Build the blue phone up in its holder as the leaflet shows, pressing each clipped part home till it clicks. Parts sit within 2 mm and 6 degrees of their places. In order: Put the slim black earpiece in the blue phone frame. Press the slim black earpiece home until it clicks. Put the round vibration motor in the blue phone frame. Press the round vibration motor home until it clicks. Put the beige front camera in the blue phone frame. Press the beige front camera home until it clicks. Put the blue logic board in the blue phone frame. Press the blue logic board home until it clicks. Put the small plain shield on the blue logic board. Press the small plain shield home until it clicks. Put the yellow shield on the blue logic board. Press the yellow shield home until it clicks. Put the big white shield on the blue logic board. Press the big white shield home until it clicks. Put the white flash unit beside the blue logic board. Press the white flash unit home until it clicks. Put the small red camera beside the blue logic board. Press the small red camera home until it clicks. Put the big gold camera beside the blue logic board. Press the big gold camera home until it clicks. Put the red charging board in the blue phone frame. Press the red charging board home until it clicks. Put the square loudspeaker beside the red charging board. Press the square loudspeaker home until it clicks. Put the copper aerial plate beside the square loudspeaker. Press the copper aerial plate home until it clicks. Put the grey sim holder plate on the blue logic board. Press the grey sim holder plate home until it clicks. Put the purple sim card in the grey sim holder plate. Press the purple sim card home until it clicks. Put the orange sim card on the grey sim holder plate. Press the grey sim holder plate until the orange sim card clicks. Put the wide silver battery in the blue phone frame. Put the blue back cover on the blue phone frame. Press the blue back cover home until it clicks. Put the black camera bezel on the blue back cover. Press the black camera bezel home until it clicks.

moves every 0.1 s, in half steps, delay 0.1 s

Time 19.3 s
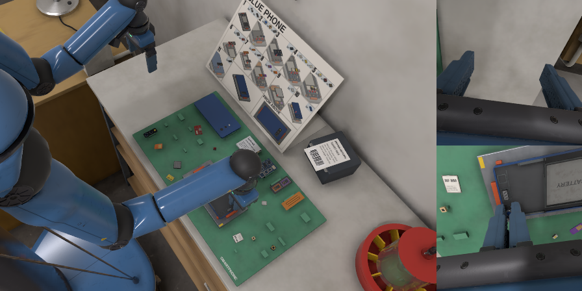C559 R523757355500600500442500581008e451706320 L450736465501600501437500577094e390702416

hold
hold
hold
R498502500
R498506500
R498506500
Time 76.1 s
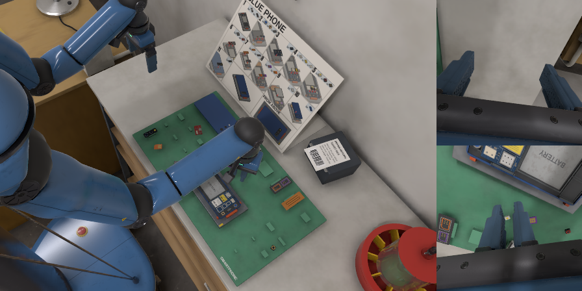C559 R527757379499600499403500523016e463700333 L450736465501600501437500577094e390702416

R514518520502480499500
hold
hold
hold
R500510500
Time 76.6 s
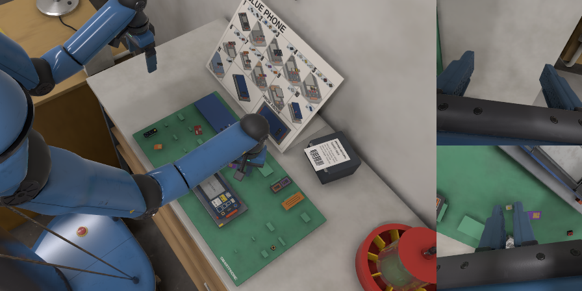C559 R529759382500600500401500515016e465699335 L450735464501600501437500577094e390702416

R500518500
R500516500
R500510500
hold
hold
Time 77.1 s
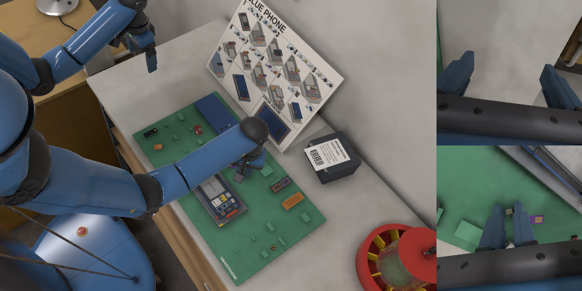C559 R529763382500600500401500515016e465699335 L450735464501600501437500577094e390702416

hold
R500500500500500500494
hold
hold
hold
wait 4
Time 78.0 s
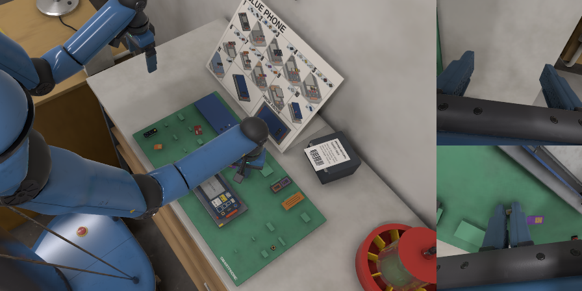C559 R529763382500600500401500515010e465699335 L450735464501600501437500577094e390702416

R500500500500500500503
hold
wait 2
R498498500500500500495
hold
R500500500
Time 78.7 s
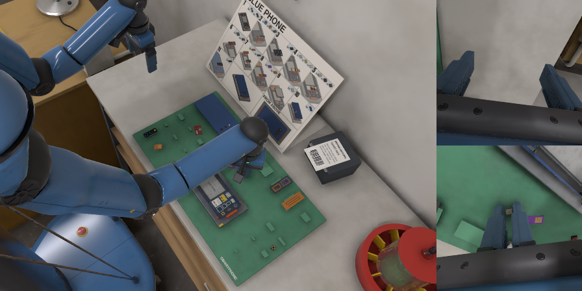C559 R529763382500600500401500515013e465699335 L450735464501600501437500577094e390702416

hold
hold
R500500500500500500497
hold
hold
hold
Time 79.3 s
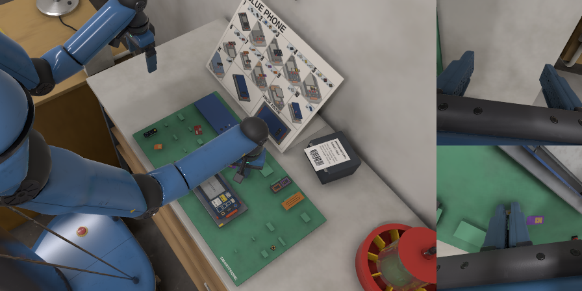C559 R529763382500600500401500515008e465699335 L450735464501600501437500577094e390702416

hold
R500490500
R499482496500498500500
R492470482500486500500
R484462465500470500500
R476472445500454500500
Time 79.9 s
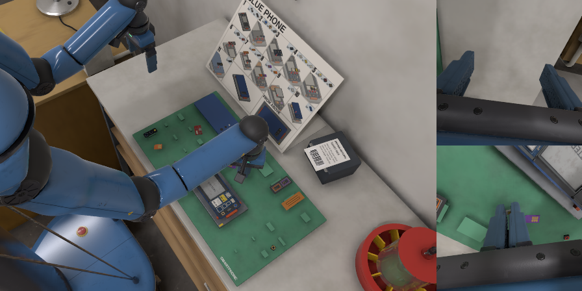C559 R527757378500600500400500503008e462701332 L450736465501600501437500577094e390702416

R470488429500440500500
R467498422500434500500
R469500425500436500500
R473504440498448500500
R481506458498464500500
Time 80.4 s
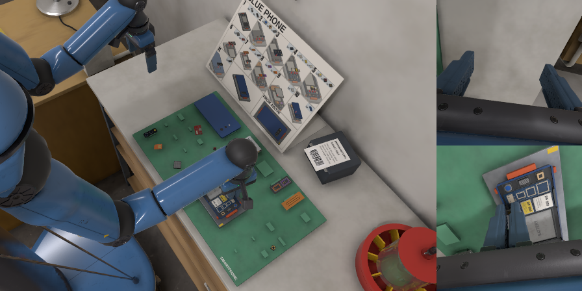C559 R520755360500600501412501453008e451705322 L450735464501600501437500577094e390702416

R491504477500482502500
R497502493500494502500
R500500500
hold
hold
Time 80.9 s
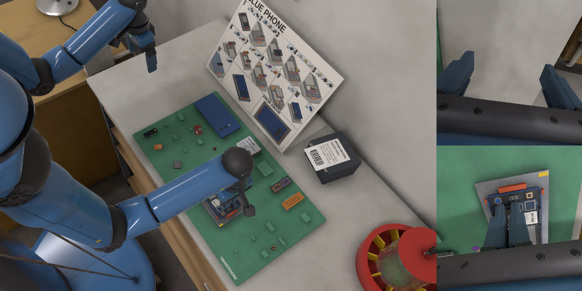C559 R518756356500600500419500442008e448706319 L450735464501600501437500577094e390702416

hold
R500504500
R500508500
R500506498
R500504498
R500502500
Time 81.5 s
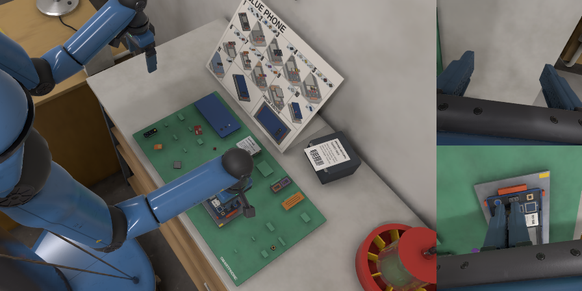C559 R518757356500600500419500442008e448706319 L450735464501600501437500577094e390702416

hold
hold
R500500500500500500505
hold
hold
hold
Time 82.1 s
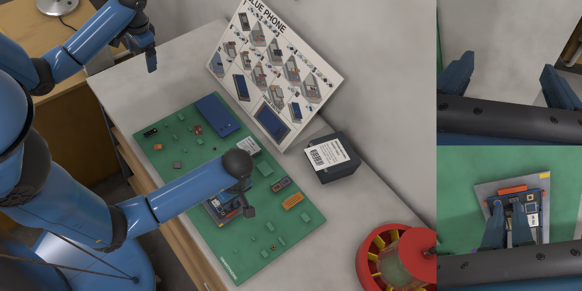C559 R518758356500600500419500442013e448706319 L450735464501600501437500577094e390702416

hold
R500494500
R500490500
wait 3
R498498500500500500487
hold
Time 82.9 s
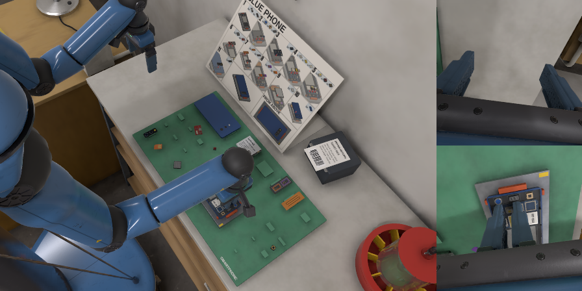C559 R518756356500600500419500442013e448706319 L450735464501600501437500577094e390702416

R500500500
hold
hold
hold
R500502500
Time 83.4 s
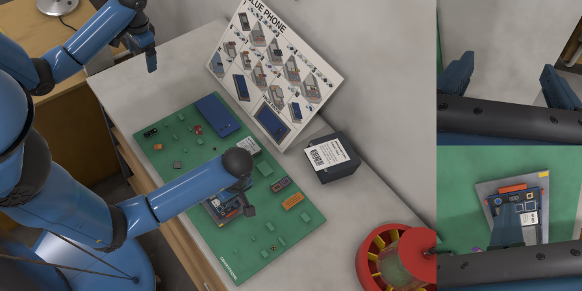C559 R518756356500600500419500442000e448706319 L450735464501600501437500577094e390702416

R500504500
R498508500
R498510500
R498510500
R498512500
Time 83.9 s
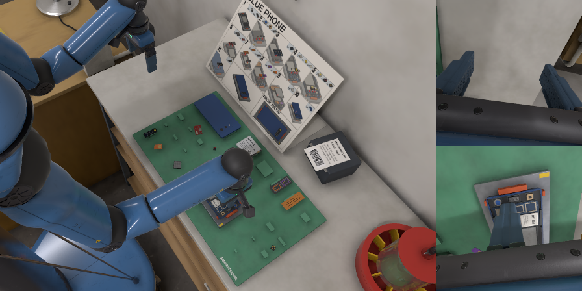C559 R518757356500600500419500442000e448706319 L450735464501600501437500577094e390702416

hold
hold
hold
hold
R498498500500500500516
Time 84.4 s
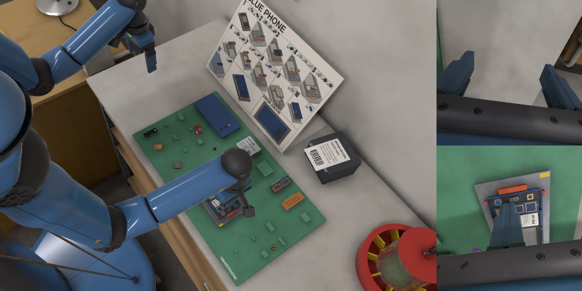C559 R518757356500600500419500442000e448706319 L449735464501600501437500577094e390702416

R498488501
R498486518500508500500
R493492537500516500500
R486498558500526500500
R482500576500534500500
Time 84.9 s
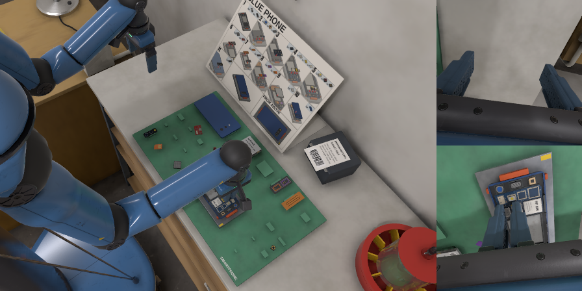C559 R517755362500600500414500449016e448706320 L450735464501600501437500577094e390702416

R482498584500536500500
R482498584500534500500
R483500582502534500500
R481500582502536500500
R481500582500538500500
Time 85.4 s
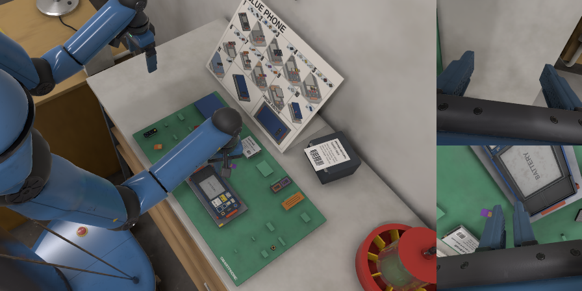C559 R512756385500600500402500481016e453704330 L450735464501600501437500577094e390702416

R481504580500536500500
R485516564502528500500
R489524545502520500500
R495516521
R499504506
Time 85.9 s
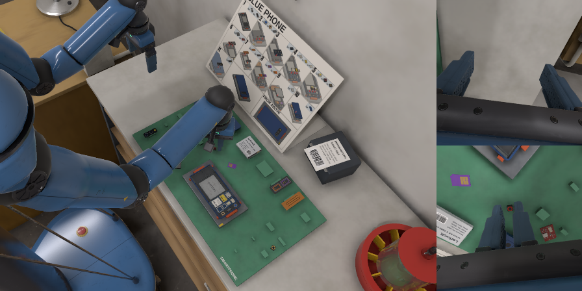C559 R508759403500600499400500508016e457700341 L450736465501600501437500577094e390702416

hold
hold
R500508500500498500500
R500518500500496500500
R500516500
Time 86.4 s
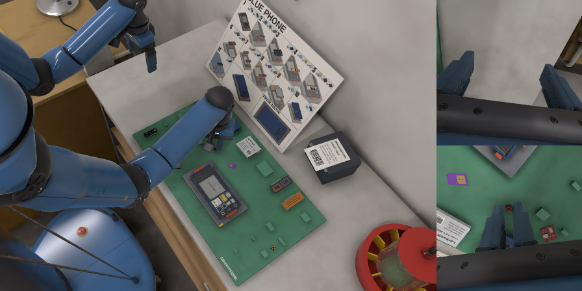C559 R508761403500600500400500507016e457699341 L450735464501600501437500577094e390702416

R500512500
hold
hold
hold
R499500498500500500494
hold
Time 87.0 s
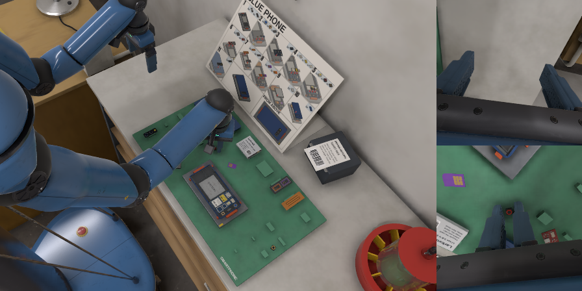C559 R508763403500600500400500506016e457699341 L450735464501600501437500577094e390702416

R500498500
R502498500500500500504
hold
R500500500
hold
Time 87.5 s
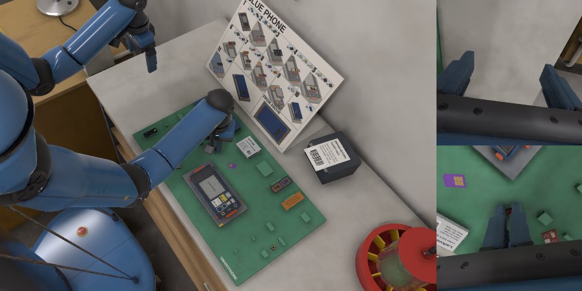C559 R508763403500600500400500506010e457699341 L450735464501600501437500577094e390702416

hold
R498500500500500500503
hold
hold
R500498500500500500495
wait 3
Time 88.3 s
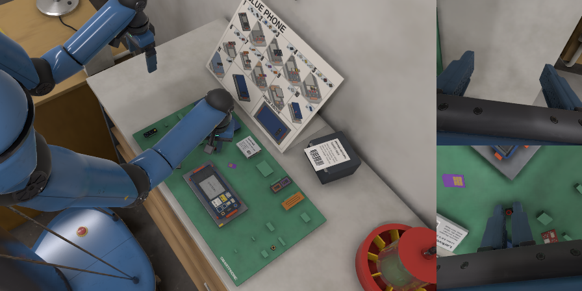C559 R508763403500600500400500506013e457699341 L450735464501600501437500577094e390702416

R500500500500500500497
hold
hold
R500492500
R501482496500502500500
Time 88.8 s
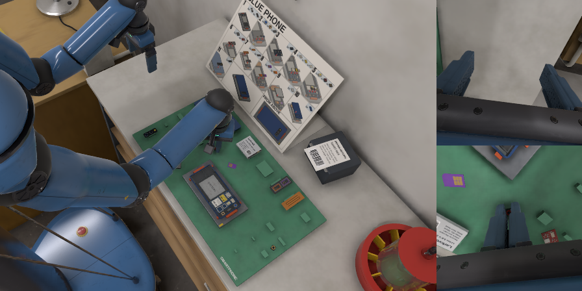C559 R508762403500600500400500506008e457699341 L450735464501600501437500577094e390702416

R503470480500510500500
R505462460500520500500
R509472438500532500500
R511488420500542500500
R513498413500546500500
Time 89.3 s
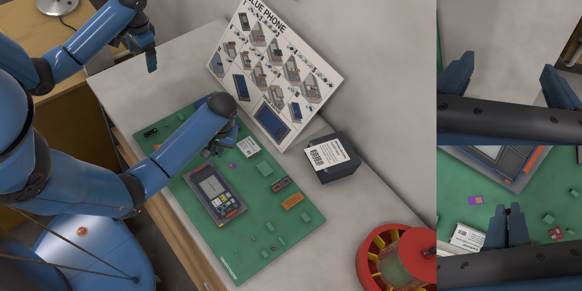C559 R509755392500600500403500525008e455702336 L450735465501600501437500577094e390702416

R513500413500546500500
R513500413498544501500
R515500413498546501500
R514500415500546500500
R512502416500544500500
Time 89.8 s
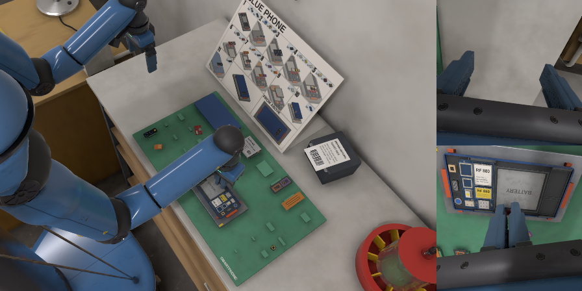C559 R513755368500600500424500565008e449706323 L450735464501600501437500577094e390702416

R510504432498536500500
R507504452498524500500
R504504476498512500500
R501502494
hold
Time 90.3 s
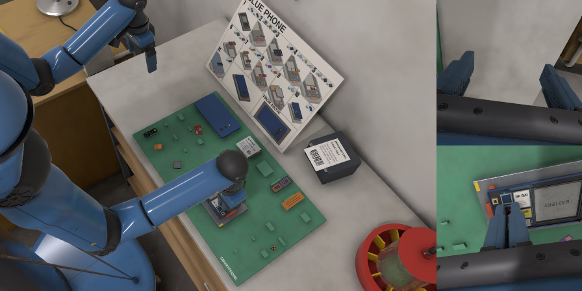C559 R515756354500600500442500581008e445707318 L450735464501600501437500577094e390702416

hold
hold
R500502498
R500506498
R498508500
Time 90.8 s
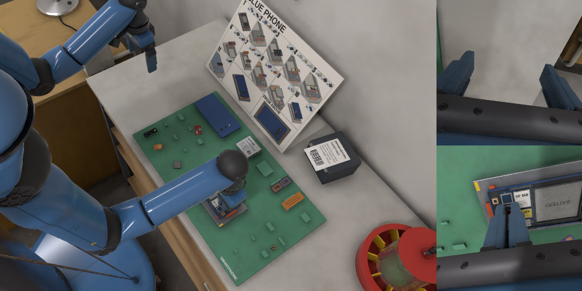C559 R515757354500600500442500581008e445707318 L450735464501600501437500577094e390702416

hold
R500502500
hold
hold
R500500500500500500505
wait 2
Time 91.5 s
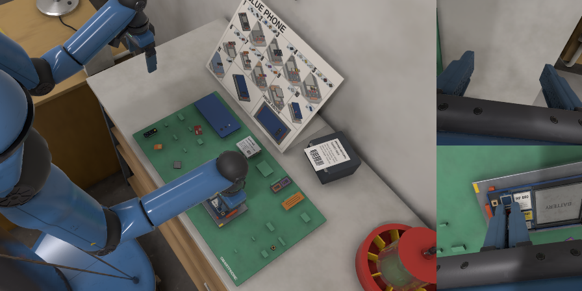C559 R515758354500600500442500581008e445707318 L450735464501600501437500577094e390702416

hold
R500498500
R500494500
R500490500
R500492500
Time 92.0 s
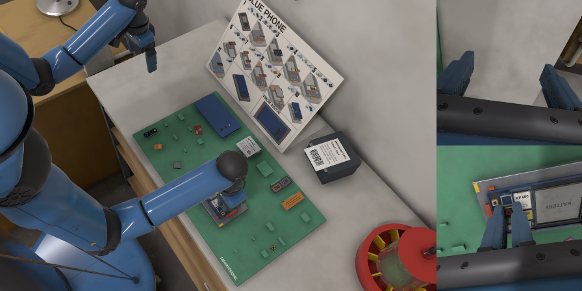C559 R515757354500600500442500581013e445707318 L450735464501600501437500577094e390702416

hold
hold
hold
R500500500500500500487
hold
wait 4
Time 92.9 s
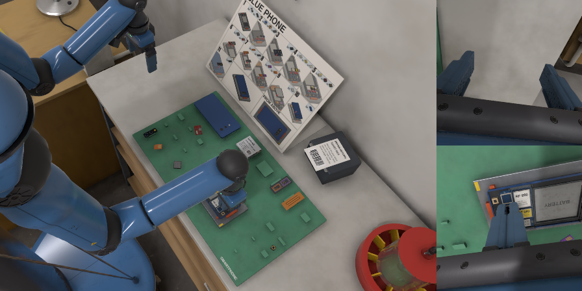C559 R515756354500600500442500581000e445707318 L450735464501600501437500577094e390702416

hold
R498504500
R499508498
R500512498
R500510500
R500510500
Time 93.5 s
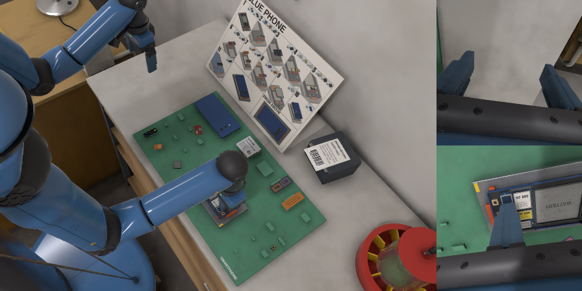C559 R515757354500600500442500581000e445707318 L450735464501600501437500577094e390702416

hold
hold
R500498500500500500519
R503488497
R516488485500496500500
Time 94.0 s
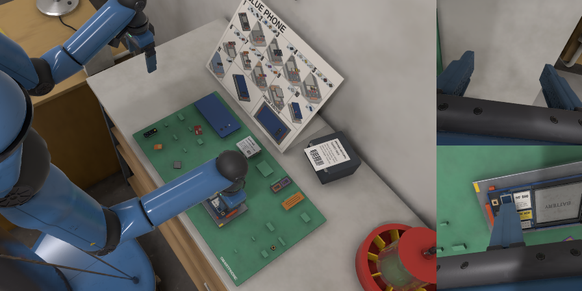C559 R515757354500600500442500581000e445707318 L450736464501600501437500577094e390702416

R533494473500490500500
R553498457500484500500
R567500444500480500500
R574504441500480500500
R576510440500480500500
